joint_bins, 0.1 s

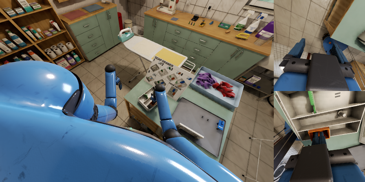R joints -33 20 80 0 -100 -35, 480 46 82, 0 1 -100, 93 -38 0, 5. L joints 31 12 102 0 -114 -31, 439 429 137, 0 0 -100, 0 -100 0, 94. Torso joints 770. Base. Camera 91 31 861, 46 23 -86, 45 -89 0

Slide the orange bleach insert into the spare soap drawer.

128 128 125 128 131 128 0 128 128 128 128 128 128 255 128 128 128 128
